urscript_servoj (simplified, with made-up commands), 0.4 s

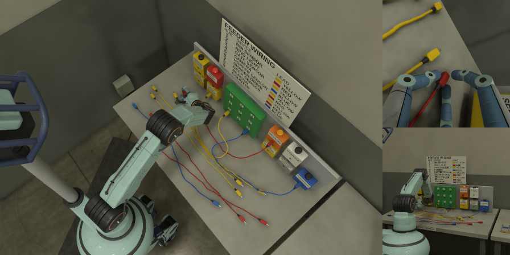R joints 1 55 83 -92 -54 101, 636 190 20, 33 80 -50, 90 -9 43, 23, tips 0 -20 146, 16 10 146, -17 10 145. Torso joints 280. Base. Camera 96 -373 1343, 28 28 -92, 63 -78 -5
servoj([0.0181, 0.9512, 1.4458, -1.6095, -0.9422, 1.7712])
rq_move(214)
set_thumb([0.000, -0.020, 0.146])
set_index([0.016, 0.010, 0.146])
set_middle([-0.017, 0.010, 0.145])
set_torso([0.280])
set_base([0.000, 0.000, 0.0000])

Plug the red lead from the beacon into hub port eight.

servoj([0.0179, 0.9593, 1.4422, -1.6055, -0.9421, 1.7663])
rq_move(239)
set_thumb([0.000, -0.013, 0.144])
set_index([0.008, 0.005, 0.143])
set_middle([-0.010, 0.006, 0.144])
